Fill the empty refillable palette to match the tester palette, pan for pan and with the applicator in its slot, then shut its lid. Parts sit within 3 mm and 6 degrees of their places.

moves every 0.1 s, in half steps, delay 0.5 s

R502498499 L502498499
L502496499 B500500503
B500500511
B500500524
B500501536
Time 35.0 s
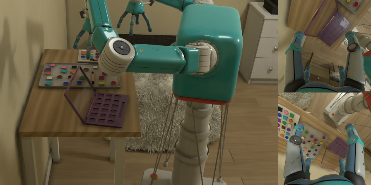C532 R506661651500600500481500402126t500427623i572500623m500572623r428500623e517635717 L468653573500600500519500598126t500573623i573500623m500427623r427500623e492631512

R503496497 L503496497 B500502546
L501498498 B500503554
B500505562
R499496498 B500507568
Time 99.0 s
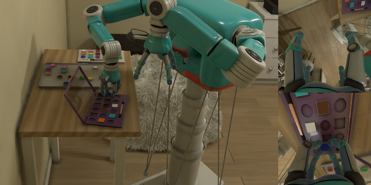C532 R484720597500600501445500584022t500483623i518500623m500519623r482500623e461659662 L523641511500600500446500584126t500573623i573500623m500427623r427500623e582619483

R496512439498494501500
R495514466498496501500
R498514486
R499510496
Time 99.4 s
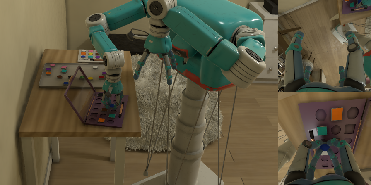C532 R487720573501600501440500580022t500483623i518500623m500519623r482500623e468660640 L523641511500600500446500584126t500573623i573500623m500427623r427500623e582619483

R500504500
hold
R501498502
hold
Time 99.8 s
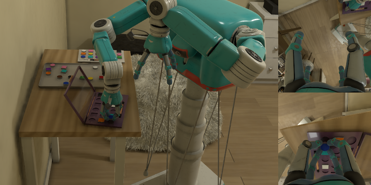C532 R486724561501600500437500577022t500483623i518500623m500519623r482500623e473661632 L523641511500600500446500584126t500573623i573500623m500427623r427500623e582619483

hold
Rt500503499i497500499m500496499r503500499
R502498499t500501500i499500500m500499500r501500500
R502496499t500499500i501500500m500501500r499500500
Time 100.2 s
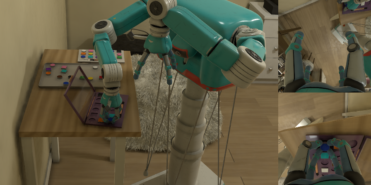C532 R486725561501600500437501577022t500483623i518500623m500519623r482500623e473662632 L523641511500600500446500584126t500573623i573500623m500427623r427500623e582619483

R501492498t500498500i502500500m500502500r498500500
R500492492t500496500i503500500m500503500r497500500
R498492486t500495500i505500500m500504500r496500500
R499494488i503500500m500503500
R500494492
R501490496e500488492
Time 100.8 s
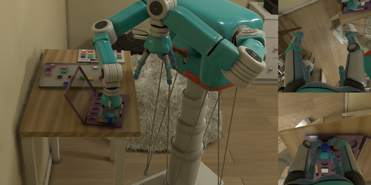C532 R486725561500600500437501577024t500482624i519500623m500520624r481500623e473662632 L523641511500600500446500584126t500573623i573500623m500427623r427500623e582619483

R500482500
R499474511
R498470523
R497470551
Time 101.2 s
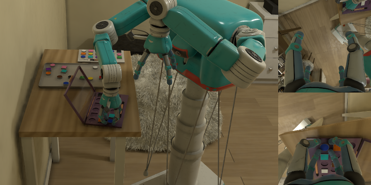C532 R486724558501600500437501577033t500477624i523500623m500523624r478500623e475661630 L523641511500600500446500584126t500573623i573500623m500427623r427500623e582619483

R495474578
R492484600
R491492610
R490496613502500499500e468494602
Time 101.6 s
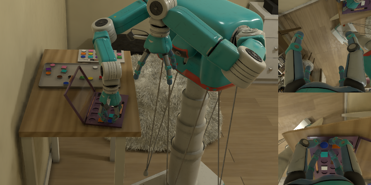C532 R485720560500600500437501577033t500477624i523500623m500523624r477500623e472658631 L523641511500600500446500584126t500573623i573500623m500427623r427500623e582619483

R489494611
R489494611
R490498613
R490502613
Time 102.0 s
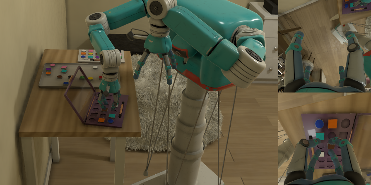C532 R483717580500600499437501577033t500477624i523500623m500523624r477500623e463658650 L523641511500600500446500584126t500573623i573500623m500427623r427500623e582619483

R490502613
R489502609e513470608
R490500608e521462606
R491498610e531458606
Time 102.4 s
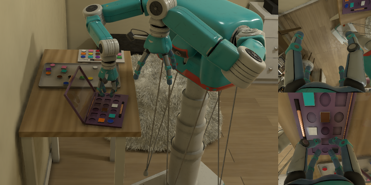C532 R480716601500600500437500577033t500477624i523500623m500523624r477500623e459656667 L523641511500600500446500584126t500573623i573500623m500427623r427500623e582619483

R489494611e539448605
R487494611
R487496605
R490504590
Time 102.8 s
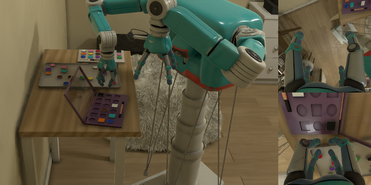C532 R477718628500600500437500577033t500477624i523500623m500523624r477500623e461650697 L523641511500600500446500584126t500573623i573500623m500427623r427500623e582619483

R492510569
R493512543
R496510524
R499506511
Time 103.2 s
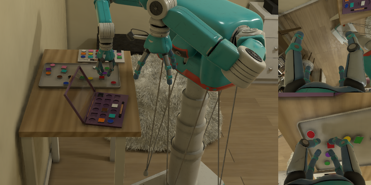C532 R473717651500600500437500577033t500477624i523500623m500523624r477500623e471638719 L523641511500600500446500584126t500573623i573500623m500427623r427500623e582619483

R502502506
hold
hold
hold
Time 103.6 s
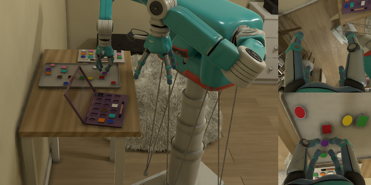C532 R472720661500600500437500577033t500477624i523500623m500523624r477500623e476633726 L523641511500600500446500584126t500573623i573500623m500427623r427500623e582619483

R502506499
R504516499
R504520499
R502520499
R502514501
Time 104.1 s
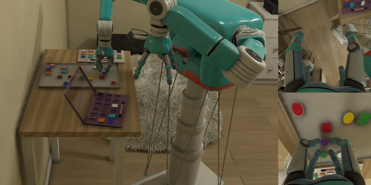C532 R472721662500600500437500577033t500477624i523500623m500523624r477500623e477633726 L523641511500600500446500584126t500573623i573500623m500427623r427500623e582619483

R502508501
hold
hold
R500500500
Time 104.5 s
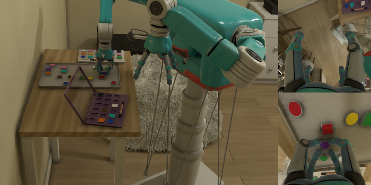C532 R472725662500600500437500577033t500477624i523500623m500523624r477500623e476637725 L523641511500600500446500584126t500573623i573500623m500427623r427500623e582619483

Rt500500499r499500500
Rt500505500i496500500m500495500r505500500
Ri495500500
Rt500505500i495500500m500495500r505500500
Rt500506500i495500500m500494500r506500500
Ri495500500m500495500r506500500
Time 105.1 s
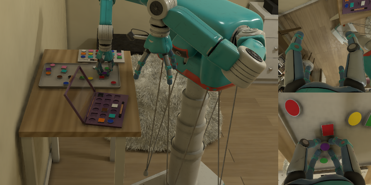C532 R472726662500600500437500577033t500477623i523500623m500523623r477500623e476637725 L523641511500600500446500584126t500573623i573500623m500427623r427500623e582619483

Rt500502499i497500499m500497499r503500499
Rt500503498i495500497m500495497r505500497
R501496502
R502486499
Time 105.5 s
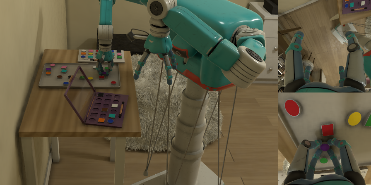C532 R472726662500600500437500577023t500482624i519500623m500519624r482500624e476637725 L523641511500600500446500584126t500573623i573500623m500427623r427500623e582619483

R504474484r504500498
R507468465
R512472437
R513480411
R517490396e447554413
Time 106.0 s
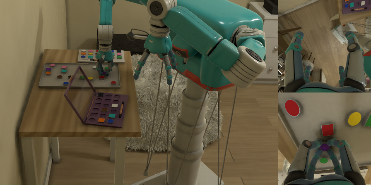C532 R472726662501600500437500577022t500483623i518500623m500518623r482500623e476637725 L523641511500600500446500584126t500573623i573500623m500427623r427500623e582619483

R522498390
R523498388
R523496386
R519496389
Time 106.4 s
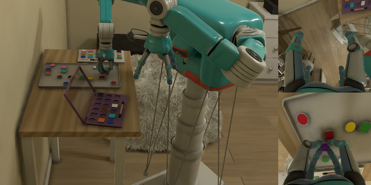C532 R474721652500600500437500577022t500483623i518500623m500518623r482500623e470642717 L523641511500600500446500584126t500573623i573500623m500427623r427500623e582619483

R519496389
R519498389e493522386
R521498388e501514384
R522498390
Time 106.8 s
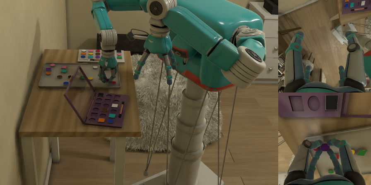C532 R479721628501600500437500577022t500483623i518500623m500518623r482500623e461654694 L523641511500600500446500584126t500573623i573500623m500427623r427500623e582619483

R523500396
R519506412
R515512434
R507514465
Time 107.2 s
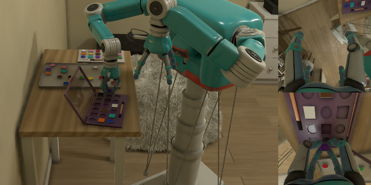C532 R483721604501600500437500577022t500483623i518500623m500518623r482500623e460659669 L523641511500600500446500584126t500573623i573500623m500427623r427500623e582619483

R503512487
R499508498
hold
R501500502
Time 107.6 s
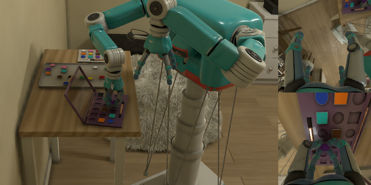C532 R488722583501600501437500577022t500483623i518500623m500518623r482500623e465662650 L523641511500600500446500584126t500573623i573500623m500427623r427500623e582619483

hold
hold
Ri497500499m500497499r503500499
Rt500501500i499500500m500499500r501500500
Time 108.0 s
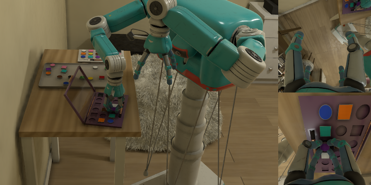C532 R488725580500600500437500577022t500483623i518500623m500518623r482500623e466664648 L523641511500600500446500584126t500573623i573500623m500427623r427500623e582619483

Rt500499500i501500500m500501500r499500500
R500494500t500498500i502500500m500502500r498500500
R498494492t500496500i503500500m500503500r496500500
R498492486t500496500i504500500m500504500r496500500
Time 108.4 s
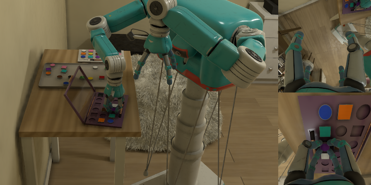C532 R488725580501600500437500577022t500483623i518500623m500518623r482500623e466664649 L523641511500600500446500584126t500573623i573500623m500427623r427500623e582619483

R498494486t500496500i503500500m500502500
R501494489
R501488496m500501500
R501482502t500498500
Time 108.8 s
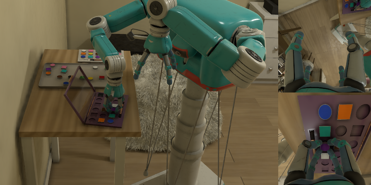C532 R488725580500600500437500577025t500481623i520500623m500520623r481500623e466664648 L523641511500600500446500584126t500573623i573500623m500427623r427500623e582619483

R501474510500496500500
R498468523500490500500
R492468552501484502500e477476546
R487474580500480500500e473474574
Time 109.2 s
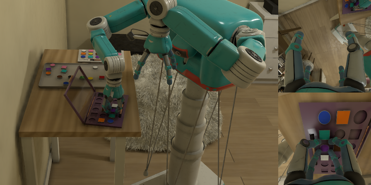C532 R488724577500600500437500577031t500478623i522500623m500523623r477500623e467663646 L523641511500600500446500584126t500573623i573500623m500427623r427500623e582619483

R479482597500476500500
R473488605500474500500
R467494607500474500500
R462498604500474500500
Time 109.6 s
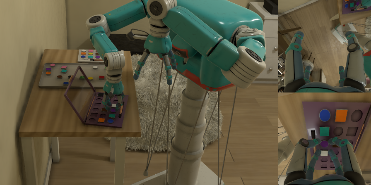C532 R487719581500600500433500574033t500476623i523500623m500523623r477500623e463660651 L523641511500600500446500584126t500573623i573500623m500427623r427500623e582619483

R453498600502474499500
R446496596502474499500
R439494594500474500500e516456595
R434496591500474500500e520452588
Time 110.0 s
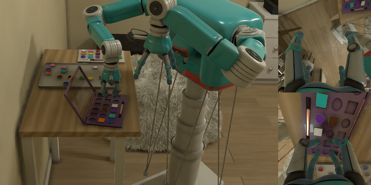C532 R481716602500600500421500561034t500476623i523500623m500523623r477500623e459655673 L523641511500600500446500584126t500573623i573500623m500427623r427500623e582619483

R428498584500474500500
R422498578500474500500
R416500571500474500500
R410498564500474500500
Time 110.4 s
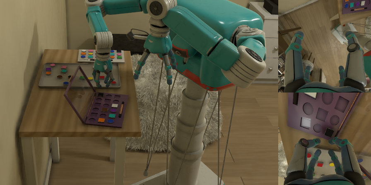C532 R470717623500600500410500544034t500476623i523500623m500523623r477500623e461648696 L523641511500600500446500584126t500573623i573500623m500427623r427500623e582619483

R407498561500474500500
R406498557501474502500
R403498554501472502500
R404498549500472500500
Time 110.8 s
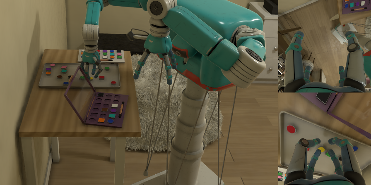C532 R453717640500600500404500526034t500476623i523500623m500523623r477500623e465640709 L523641511500600500446500584126t500573623i573500623m500427623r427500623e582619483

R403498547500474500500
R404498543501474502500
R419502537501476502500
R437506528501482502500
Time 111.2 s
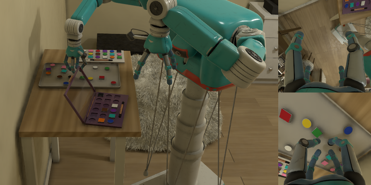C532 R433717652500600500400500508034t500476623i523500623m500523623r477500623e466639712 L523641511500600500446500584126t500573623i573500623m500427623r427500623e582619483

R459510517501488502500
R480510510
R493506506500496500500
R497502503
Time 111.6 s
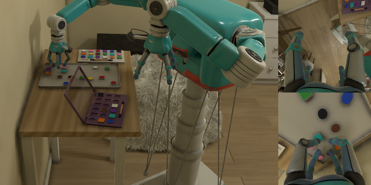C532 R412718662500600500401500488034t500476623i523500623m500523623r477500623e464643706 L523641511500600500446500584126t500573623i573500623m500427623r427500623e582619483

hold
hold
hold
hold
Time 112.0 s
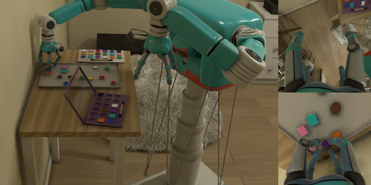C532 R404720665500600500402500481034t500476623i523500623m500523623r477500623e462646702 L523641511500600500446500584126t500573623i573500623m500427623r427500623e582619483

R502506499501498502500
R502514499
R502516499500498500500e495504491
R502512499
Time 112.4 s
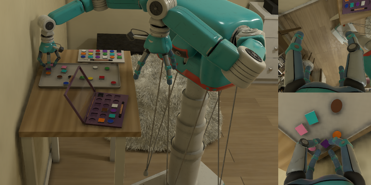C532 R403721665500600500402500480034t500476623i523500623m500523623r477500623e462646702 L523641511500600500446500584126t500573623i573500623m500427623r427500623e582619483

R502506499
R503502503
R505500505
R507500504
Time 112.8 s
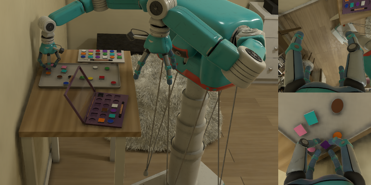C532 R403723665500600500402500479034t500476623i523500623m500523623r477500623e462647701 L523641511500600500446500584126t500573623i573500623m500427623r427500623e582619483

R507502502
R504504501
hold
hold
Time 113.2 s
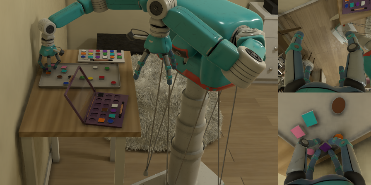C532 R404725665500600500402500479033t500476623i523500623m500523623r477500623e462647701 L523641511500600500446500584126t500573623i573500623m500427623r427500623e582619483

R502500499
Rr499500500
hold
hold
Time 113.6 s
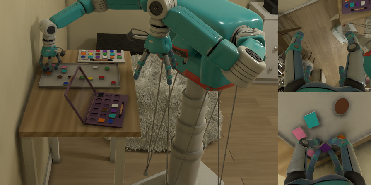C532 R405726665500600500402500479033t500476623i523500623m500523623r477500623e462647701 L523641511500600500446500584126t500573623i573500623m500427623r427500623e582619483

Rt500505500i495500500m500496500r505500500
hold
Rt500505500m500495500
Rt500505500i495500500m500495500r505500500
R502496501t500505500i495500500m500495500r502500500
R502490501t500502499i497500499m500497499r503500499
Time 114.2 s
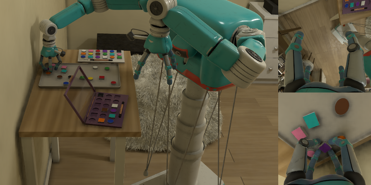C532 R405726665500600500402500479031t500477623i522500623m500522623r477500623e462647701 L523641511500600500446500584126t500573623i573500623m500427623r427500623e582619483

R507482496t500502498i496500497m500495497r505500497
R515470488500502500500
R537468477500504500500i496500498m500496498r504500498
R565476464500506500500
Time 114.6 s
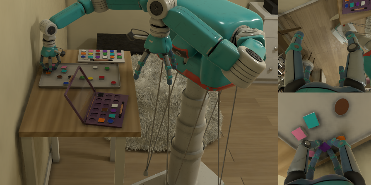C532 R405726665500600500402500479023t500482624i518500624m500519624r481500624e462647701 L523641511500600500446500584126t500573623i573500623m500427623r427500623e582619483

R585488454500508500500
R595494447500508500500
R599496446500508500500
R598496450499508498500
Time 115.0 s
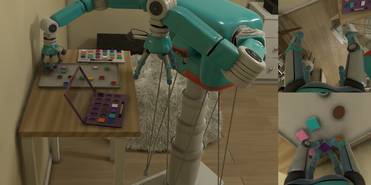C532 R409722662500600500402500480023t500482623i518500623m500518623r482500623e463644704 L523641511500600500446500584126t500573623i573500623m500427623r427500623e582619483

R594496451499510498500e500496500
R594496449499510498500e495502491
R593496445500508500500e491508482
R595496445500508500500
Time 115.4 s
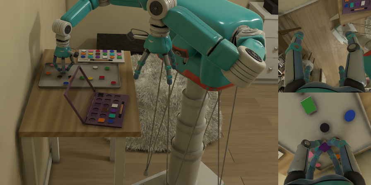C532 R428721652499600500401499486023t500482623i518500623m500518623r482500623e465642709 L523641511500600500446500584126t500573623i573500623m500427623r427500623e582619483

R592494442500510500500
R591494438499510498500
R583494432499508498500
R574496424500508500500
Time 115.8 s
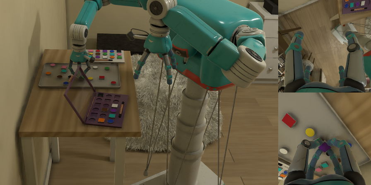C532 R449721641500600500400500492023t500482623i518500623m500518623r482500623e464642707 L523641511500600500446500584126t500573623i573500623m500427623r427500623e582619483

R557496412500508500500
R532496404500510500500e485526400
R505496399500510500500e491516399
R483500401500508500500
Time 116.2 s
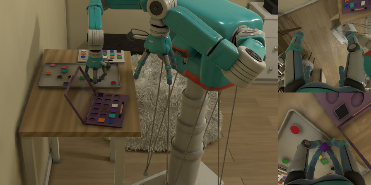C532 R468720628500600500400500499023t500482623i518500623m500518623r482500623e461648698 L523641511500600500446500584126t500573623i573500623m500427623r427500623e582619483

R472506414498506501500
R471514433498506501500
R476516459
R486514481500502500500
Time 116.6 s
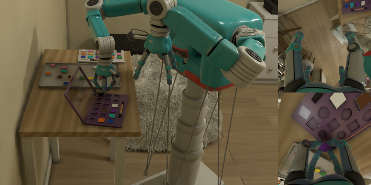C532 R476720608500600501400500506023t500482623i518500623m500518623r482500623e459654677 L523641511500600500446500584126t500573623i573500623m500427623r427500623e582619483

R495510495
R500506500
hold
hold
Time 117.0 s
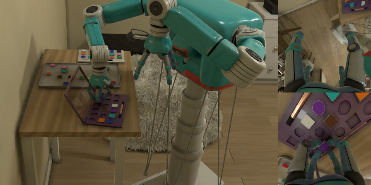C532 R470723593500600500400500510023t500482623i518500623m500518623r482500623e460657663 L523641511500600500446500584126t500573623i573500623m500427623r427500623e582619483

hold
Rt500502499i497500499m500497499r502500499
Rt500501500i499500500m500499500r501500500
R502496499t500499500i501500500m500501500r499500500
